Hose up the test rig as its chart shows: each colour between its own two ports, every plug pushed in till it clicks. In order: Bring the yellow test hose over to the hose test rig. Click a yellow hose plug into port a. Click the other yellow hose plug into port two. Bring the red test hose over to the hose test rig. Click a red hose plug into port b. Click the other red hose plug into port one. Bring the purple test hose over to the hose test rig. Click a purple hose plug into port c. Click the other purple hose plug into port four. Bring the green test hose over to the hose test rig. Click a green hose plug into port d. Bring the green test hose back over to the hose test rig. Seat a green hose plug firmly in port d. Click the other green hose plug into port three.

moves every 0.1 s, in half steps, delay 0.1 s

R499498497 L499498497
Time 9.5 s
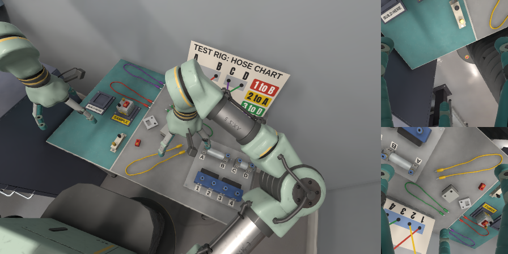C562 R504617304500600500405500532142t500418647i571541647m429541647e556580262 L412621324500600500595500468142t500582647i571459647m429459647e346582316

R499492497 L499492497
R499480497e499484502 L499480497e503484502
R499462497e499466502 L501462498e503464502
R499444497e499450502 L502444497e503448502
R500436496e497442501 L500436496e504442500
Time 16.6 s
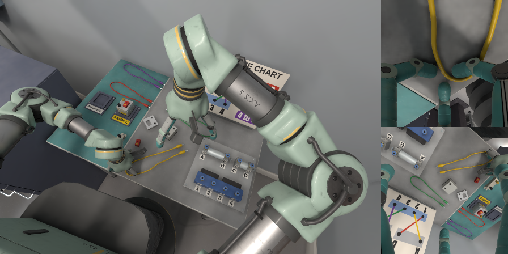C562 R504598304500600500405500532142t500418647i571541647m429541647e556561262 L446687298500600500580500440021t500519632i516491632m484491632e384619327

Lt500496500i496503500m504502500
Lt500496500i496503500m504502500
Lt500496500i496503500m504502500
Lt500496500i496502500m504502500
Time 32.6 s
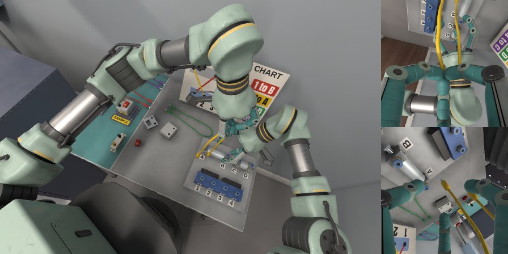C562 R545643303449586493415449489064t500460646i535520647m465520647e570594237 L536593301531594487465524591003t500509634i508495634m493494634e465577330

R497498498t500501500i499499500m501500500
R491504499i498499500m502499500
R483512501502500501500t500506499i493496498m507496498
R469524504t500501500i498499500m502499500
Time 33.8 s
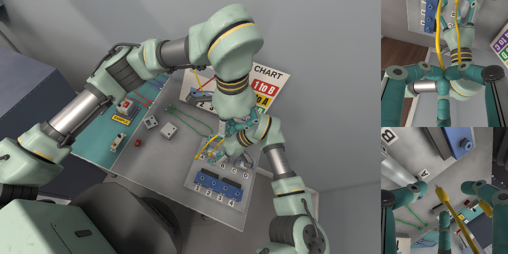C562 R534656305449586493415448488055t500464647i530518646m470518646e568604238 L536593301531594487465524591003t500509634i508495634m493494634e465577330

hold
hold
Rt500504500i497498500m503498500
Rt500503499
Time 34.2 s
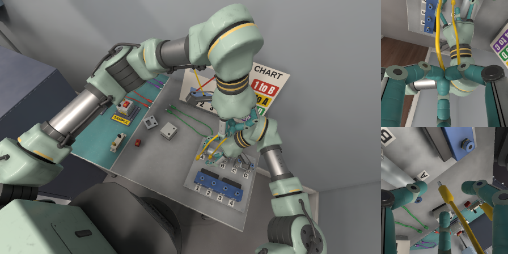C562 R533658304449586493415449488056t500464647i531518646m469518646e568606238 L536593301531594487465524591003t500509634i508495634m493494634e465577330

Rt500507498i491495498m509495498
Rt500501500i499499500m501499500
Rt500506499i494496498m506496498
Rt500499501i502501501m498501501
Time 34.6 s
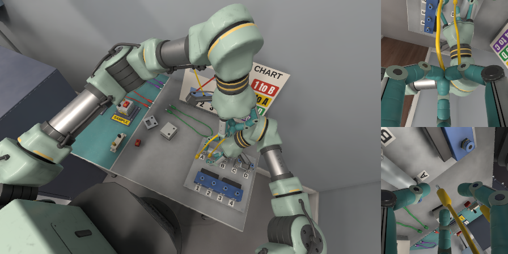C562 R533658304449586493415448488043t500469645i525515645m475515645e568606238 L536593301531594487465524591003t500509634i508495634m493494634e465577330

Rt500502500i497498500m503498500
Rt500500501i500500501m500500501
Rt500502500i497498500m503498500
Rt500508498i491495497m509495497
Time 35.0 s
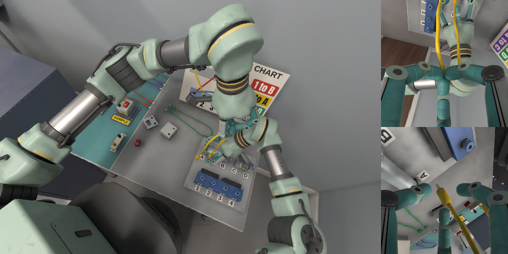C562 R533658304449586493415448488041t500471646i524514646m476514646e568606238 L536593301531594487465524591003t500509634i508495634m493494634e465577330

Rt500504501i497499501m503498501
Rt500503501
Rt500500501i499500500m501500500
Ri501500500m499501500
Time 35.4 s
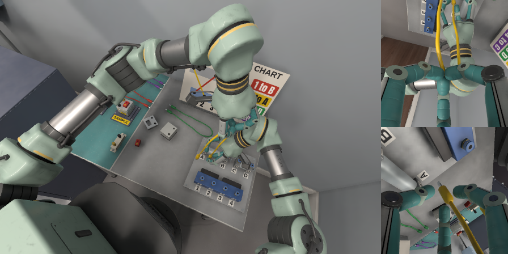C562 R533658304449586493415448488031t500475646i520512646m480511646e568606238 L536593301531594487465524591003t500509634i508495634m493494634e465577330

Rm500501500
Rt500504499i496498499m504498499
Rt500502501i499500501m501499501
Rt500503499i496498499m504497499
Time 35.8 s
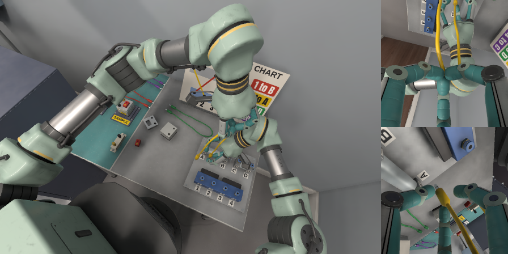C562 R533658304449586493415448488030t500476646i520511646m480512646e568606238 L536593301531594487465524591003t500509634i508495634m493494634e465577330

Rt500501501i500500501m500499501
Rt500503499i498498499m503498499
Rt500506498i493496497m507496497
Rt500502499i498499499m502499499
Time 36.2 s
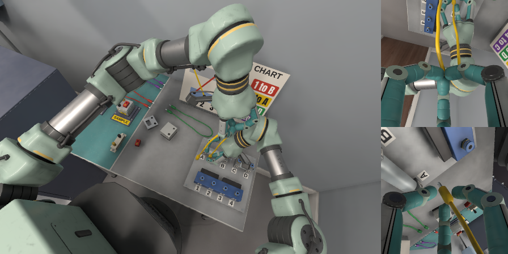C562 R533658304449586493415448488024t500479646i518510646m483510646e568606238 L536593301531594487465524591003t500509634i508495634m493494634e465577330

Rt500504499i494497498m506497498
Rt500498501i502501501m498501501
Rt500502500i498499500m502499500
Rt500499500i501500501m499501501
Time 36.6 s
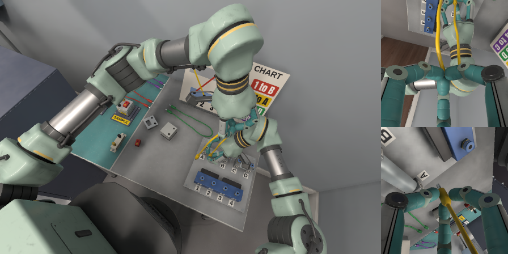C562 R533658304449586493415448488015t500483645i513508644m488507644e568606238 L536593301531594487465524591003t500509634i508495634m493494634e465577330

Rt500502500i498499500m501499500
Rt500503499i497498499m503498499
Rt500504499i496497498m504498498
hold
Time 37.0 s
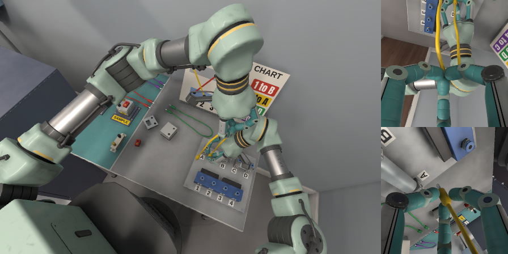C562 R533658304449586493415448488014t500484645i513508645m488507645e568606238 L536593301531594487465524591003t500509634i508495634m493494634e465577330

Rt500504498i495497497m505497498
Rt500505498i493496497m506497498
Rt500506497i492496496m507496497
Rt500507497i492495496
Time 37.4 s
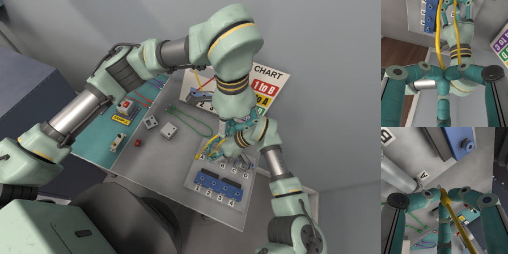C562 R533658304449586493415448488011t500485645i512507644m490506644e568606238 L536593301531594487465524591003t500509634i508495634m493494634e465577330

Rm507496496
R497498501i492495496m508496496 L497498498
R497498505501500498500 L495502497
R496500514502500494500t500507497 L490510496
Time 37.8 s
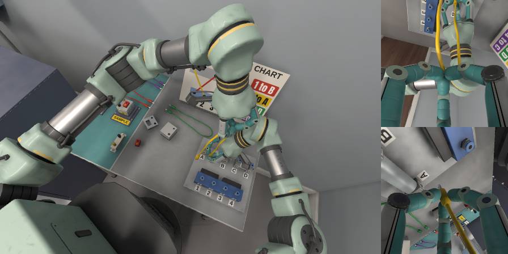C562 R533658305449586493415448488010t500486645i511507644m490505644e567606238 L536593301531594487465524591003t500509634i508495634m493494634e465577330

R495500523502500489500i491494495m508496495 L488516497
R493500533501500487500m509496495 L485522498
R492502540502500485500i490494495 L485526498
R492504542503500483500t500508496 L485530498
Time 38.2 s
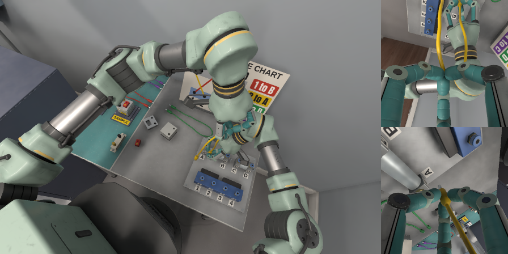C562 R533659308453588494413453488010t500486645i511507644m490505644e565604241 L535596300531594487465524591003t500509634i508495634m493494634e464580331

R492504540503500483500i490494494m509495495 L485532498
R493504533502500485500i489494494m510495495 L483532497
R493502526502502489500t500509496 L483530497
R495502516m511495494 L486526496
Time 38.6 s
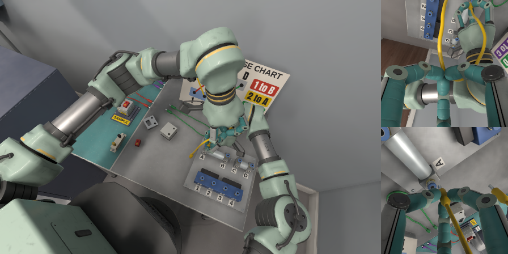C562 R532660316462592495409462487010t500486645i511507644m490505644e559602248 L532602300531594487465524591003t500509634i508495634m493494634e462585333

R497500508502500497500 L489522495
R500500500501500498500 L493516496
L495510497
R498498496
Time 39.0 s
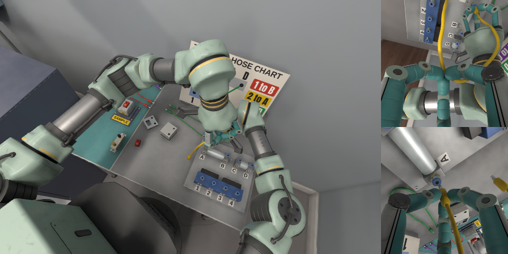C562 R532661319465593496407464487009t500486645i511507644m490505644e557602250 L530606300531594487465524591003t500509634i508495634m493494634e460589334

hold
hold
hold
R498498496502500497500
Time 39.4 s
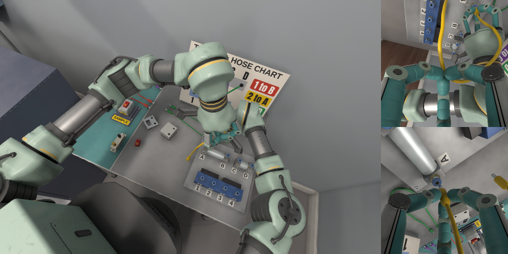C562 R532661319465593496407464488009t500486645i511507644m490505644e557602250 L530607300531594487465524591003t500509634i508495634m493494634e460590335

R497498498503500495500
R497502498504500490500
R499504497504500490500
R499508497
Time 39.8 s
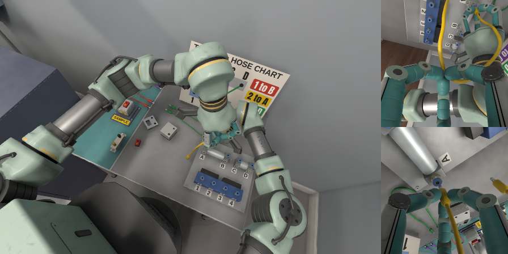C562 R532661319467594497406467487009t500486645i511507644m490505644e558602250 L530607300531594487465524591003t500509634i508495634m493494634e460590335

R499510497
R498512496 L498498496
R498512496
R498510496
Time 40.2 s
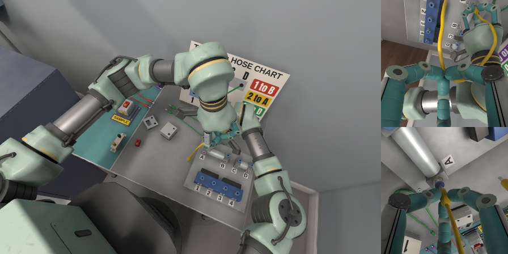C562 R532663319470595498406470487009t500486645i511507644m490505644e558603249 L530607300531594487465524591003t500509634i508495634m493494634e460590335

R498508496
Ri490492493
R499506497
hold
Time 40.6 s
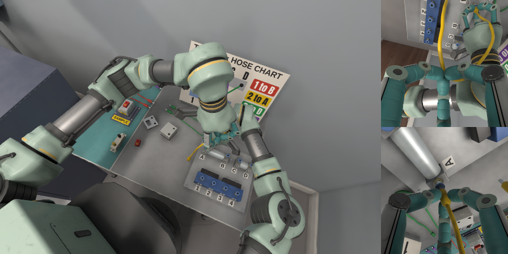C562 R532665319470595498406470487009t500486645i511507644m490505644e558604249 L530607300531594487465524591003t500509634i508495634m493494634e460590335

R498502496
hold
R498502496
R498506496
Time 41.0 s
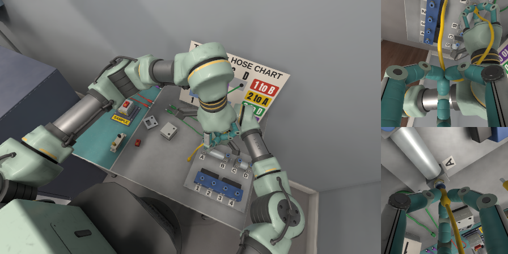C562 R532665319470595498406470487009t500486645i511507644m490505644e558604249 L530607300531594487465524591003t500509634i508495634m493494634e460590335

R498510496
R498516496
R499522497
R499526497
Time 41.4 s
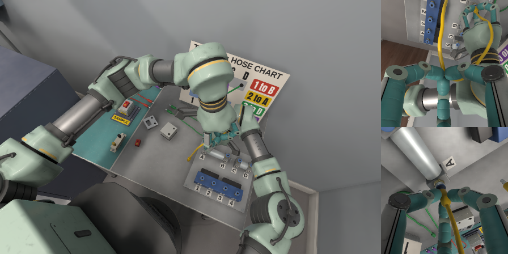C562 R532665319470595499406470487009t500487645i511507644m491506644e558604249 L530607300531594487465524591003t500509634i508495634m493494634e460590335

R498530496
R496530495
R496524495
R496522495i489492494
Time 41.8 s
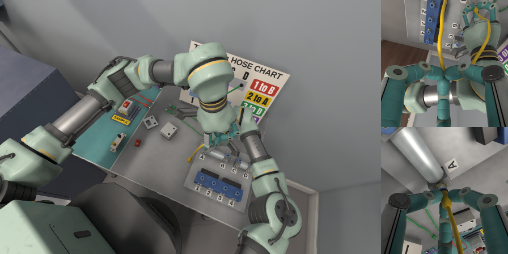C562 R532668319470595499406470486008t500488643i511508644m491507644e557605250 L530607300531594487465524591003t500509634i508495634m493494634e460590335

hold
hold
hold
hold
